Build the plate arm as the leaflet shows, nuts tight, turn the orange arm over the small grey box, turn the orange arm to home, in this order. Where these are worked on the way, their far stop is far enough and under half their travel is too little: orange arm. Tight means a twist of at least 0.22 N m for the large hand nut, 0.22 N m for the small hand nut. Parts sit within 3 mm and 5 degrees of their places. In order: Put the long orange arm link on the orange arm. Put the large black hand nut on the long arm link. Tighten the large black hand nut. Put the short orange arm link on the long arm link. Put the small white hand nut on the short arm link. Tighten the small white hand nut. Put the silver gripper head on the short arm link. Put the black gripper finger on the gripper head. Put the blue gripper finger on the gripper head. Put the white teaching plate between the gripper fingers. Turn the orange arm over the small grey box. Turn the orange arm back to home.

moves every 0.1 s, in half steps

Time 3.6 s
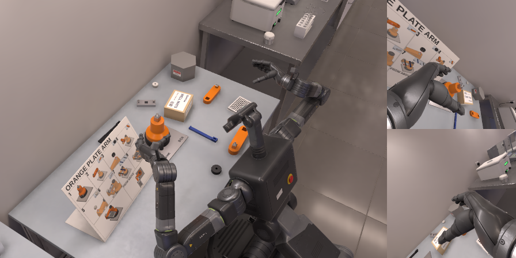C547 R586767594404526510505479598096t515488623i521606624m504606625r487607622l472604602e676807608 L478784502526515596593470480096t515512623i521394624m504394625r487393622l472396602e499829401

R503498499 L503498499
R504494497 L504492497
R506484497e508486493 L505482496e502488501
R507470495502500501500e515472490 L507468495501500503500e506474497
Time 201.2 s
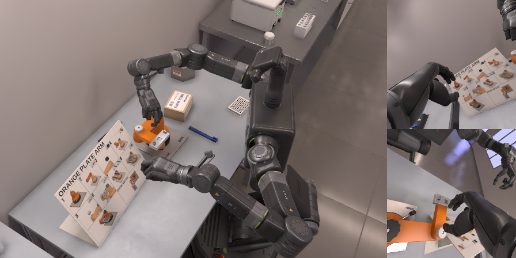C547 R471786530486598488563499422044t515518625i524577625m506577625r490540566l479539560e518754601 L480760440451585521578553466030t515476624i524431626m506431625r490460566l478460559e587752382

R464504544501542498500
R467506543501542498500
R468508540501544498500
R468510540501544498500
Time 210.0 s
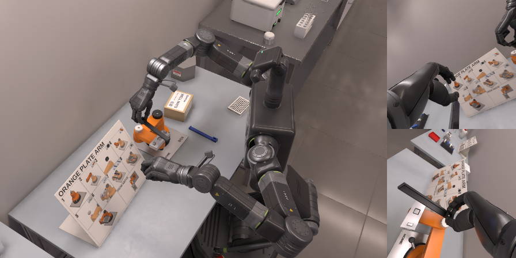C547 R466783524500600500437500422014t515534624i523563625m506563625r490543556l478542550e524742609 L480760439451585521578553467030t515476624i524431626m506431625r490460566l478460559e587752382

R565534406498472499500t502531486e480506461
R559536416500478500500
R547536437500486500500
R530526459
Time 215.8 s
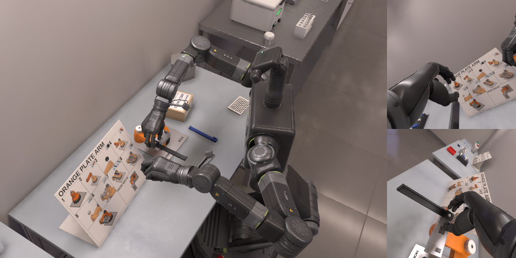C547 R479796508500600496450496413036t515521624i523572625m507573626r490541564l478539558e520747603 L480760439451585521578553467030t515476624i524431626m506431625r490460566l478460559e587752382

Rr500499501
hold
Rr500500501
hold
R502496501t500497500i500502500m500502500
R503484504t500495500i500505500m500505500
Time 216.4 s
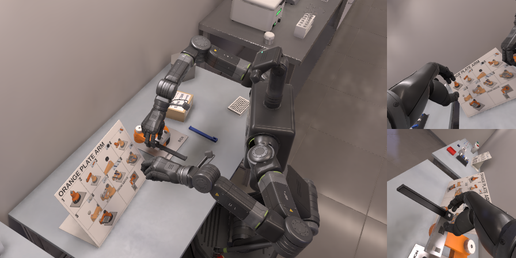C547 R479796508500600496450496413037t515521624i523573625m507573626r490541566l479539559e520747603 L480760439451585521578553467030t515476624i524431626m506431625r490460566l478460559e587752382

R503468506
R507448525500508500500
R513438542498518499500
R520446562498528499500
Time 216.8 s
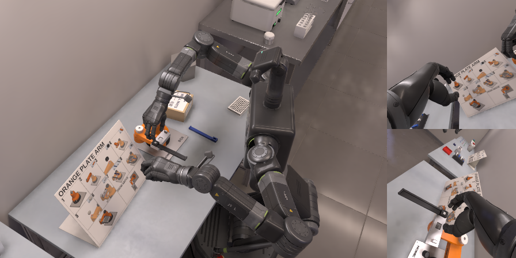C547 R480786513500600495444496417046t515517624i523577625m507578626r490541566l479539560e523743607 L480760439451585521578553467030t515476624i524431626m506431625r490460566l478460559e587752382

R525464574498536499500e543460554
R524482576499540497500e547460554
R522490572499542497500
R520500566499542497500
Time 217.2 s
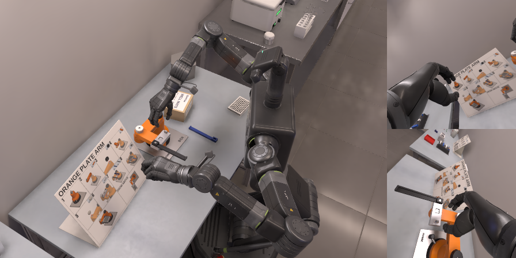C547 R485783526500600494424496435046t515517624i523577625m507578626r490541566l479539560e532736617 L481760440451585521578553466030t515476624i524431626m506431625r490460566l478460559e587752382

R519502564499542497500
R518504561499542497500
R518506561499542497500
R518508558499542497500
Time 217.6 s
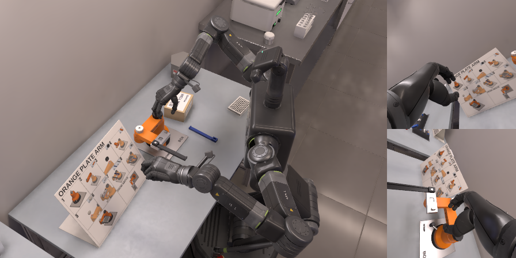C547 R488784538499600493409496459046t515517624i523577625m507578626r490541566l479539560e539734625 L481760439451585521578553467030t515476624i524431626m506431625r490460566l478460559e587752382

R518508558498542499500
R518508558498542499500e531492527
R519508559498540499500e531490522
R518506561499542497500
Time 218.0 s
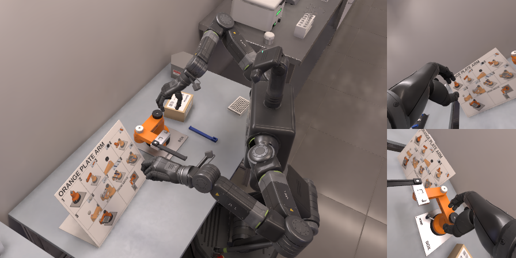C547 R492785549498600492401497485046t515517624i523577625m507578626r490541566l479539560e545732630 L481760439451585521578553467030t515476624i524431626m506431625r490460566l478460559e587752382

R520508562499542497500
R519508564498542499500
R519510568498540499500
R521510574498540499500
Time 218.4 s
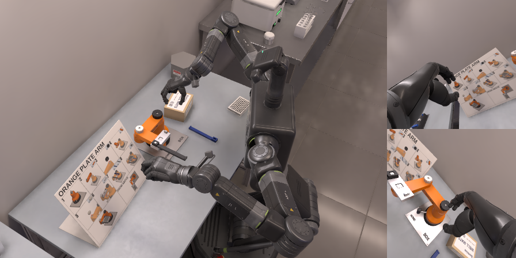C547 R496787561496600492401497513046t515517624i523577625m507578626r490541566l479539560e551733635 L481760439451585521578553467030t515476624i524431626m506431625r490460566l478460559e587752382

R523510577498538499500e544508532
R523510573498534499500
R520510562498526499500
R512506536
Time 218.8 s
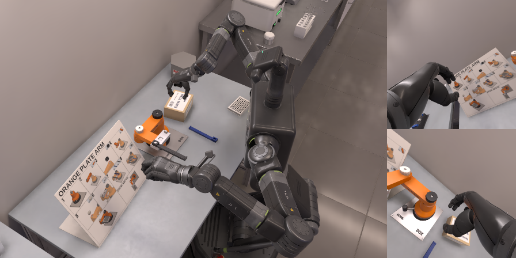C547 R500789574495599491406498534046t515517624i523577625m507578626r490541566l479539560e559736641 L481760439451585521578553467030t515476624i524431626m506431625r490460566l478460559e587752382

hold
hold
hold
hold
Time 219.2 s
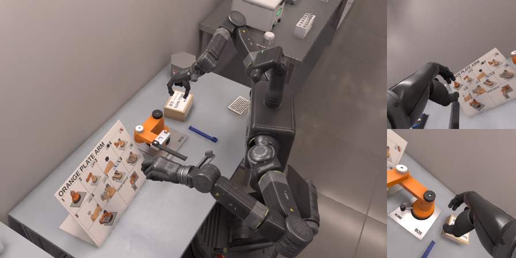C547 R500789574495599491406498534046t515517624i523577625m507578626r490541566l479539560e561736642 L481760439451585521578553467030t515476624i524431626m506431625r490460566l478460559e587752382

hold
R498500503
R496500503
hold
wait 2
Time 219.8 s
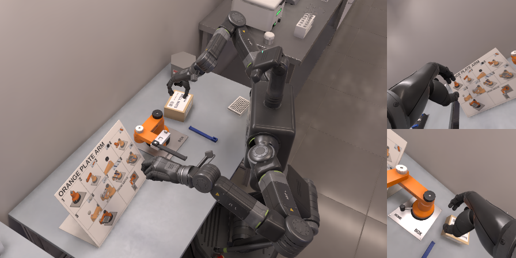C547 R500789574495599491406498534046t515517624i523577625m507578626r490541566l479539560e560736642 L481760439451585521578553467030t515476624i524431626m506431625r490460566l478460559e587752382

hold
B500504498
B499512493
B498522487
B498530482
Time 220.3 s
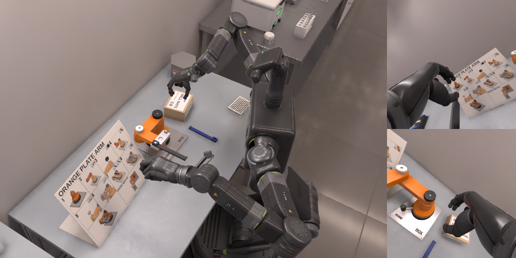C547 R501790573495599491407498536046t515517624i523577625m507578626r490541566l479539560e562736638 L479760439451585521577553465030t515476624i524431626m506431625r490460566l478460559e584752377

B498538478
B498546474
B497552471
B497557468
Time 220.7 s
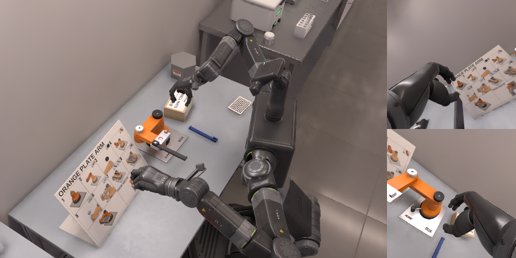C547 R503789561494599491409498542046t515517624i523577625m507578626r490541566l479539560e569736622 L472760428453585525575553460030t515476624i524431626m506431625r490460566l478460559e573752360

B498561465
B498564463
B497566462
B497566462
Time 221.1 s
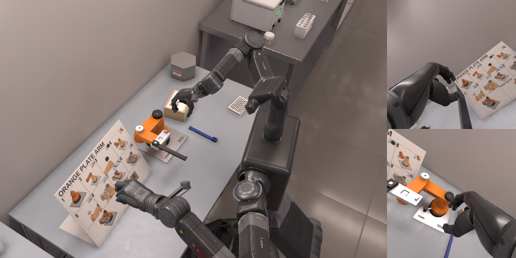C547 R505789544493599492414498551046t515517624i523577625m507578626r490541566l479539560e577736598 L460760415456585530570553452030t515476624i524431626m506431625r490460566l478460559e553752338

B498565463
B498562464
B497560466
B497554469
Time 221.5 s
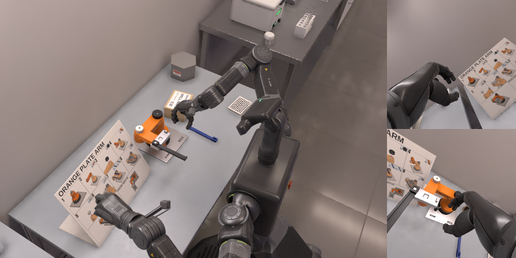C547 R505789526492599493420498560046t515517624i523577625m507578626r490541566l479539560e583736574 L447760403459585534565553445030t515476624i524431626m506431625r490460566l478460559e532752317

B498548473
B498541476
B498533481
B498525485
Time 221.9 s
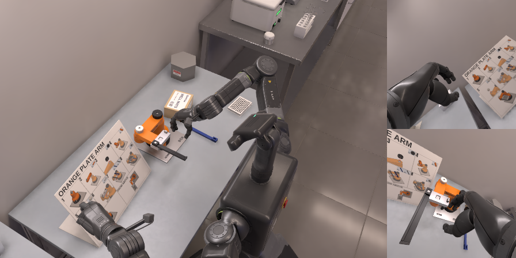C547 R504789515492599494424498565046t515517624i523577625m507578626r490541566l479539560e585737557 L437760396462585537561553441030t515476624i524431626m506431625r490460566l478460559e516752304

B499516491
B500508496
hold
hold
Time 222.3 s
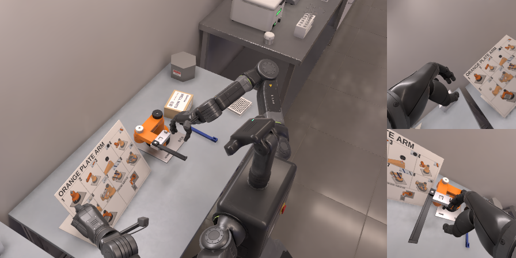C547 R503789512492599494426498567046t515517624i523577625m507578626r490541566l479539560e586737552 L435760394463585538560553440030t515476624i524431626m506431625r490460566l478460559e512752301

hold
hold
hold
R513514517500508500500
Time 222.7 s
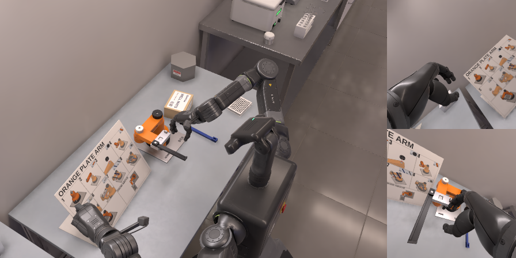C547 R503789513492599494426498567046t515517624i523577625m507578626r490541566l479539560e585736552 L435760395462585538559553440030t515476624i524431626m506431625r490460566l478460559e512752301

R530532536500518500500
R546550553497530501500
R552554559497538501500
R550554558497542501500
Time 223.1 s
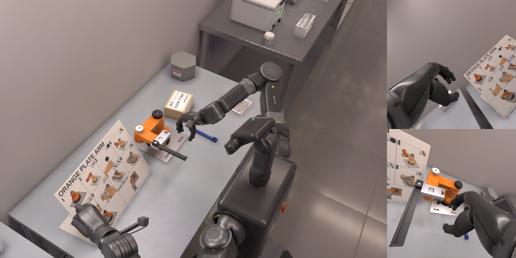C547 R509796519490599494435498576046t515517624i523577625m507578626r490541566l479539560e592743554 L435760395463585538560553440030t515476624i524431626m506431625r490460566l478460559e512752301

R547550554499542502500
R543546550499542502500e526526503
R541544546499544502500e520516502
R539542545500544500500e511518501
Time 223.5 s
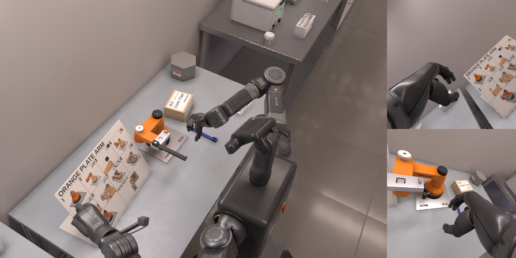C547 R519806530487599496463499593046t515517624i523577625m507578626r490541566l479539560e598748555 L435760395462585538559553440030t515476624i524431626m506431625r490460566l478460559e512752301

R537542544500544500500e511524504
R537540544499542502500e513522501
R537540544499542502500
R537540544499544502500
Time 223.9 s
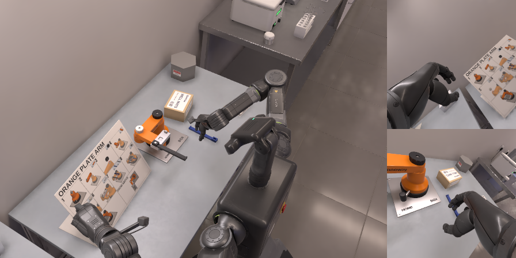C547 R527815539486599499490499600046t515517624i523577625m507578626r490541566l479539560e601752556 L435760395463585538560553440030t515476624i524431626m506431625r490460566l478460559e512752301

R537542544499544502500
R537544544499544502500
R541546546500542500500
R541546549502542501500
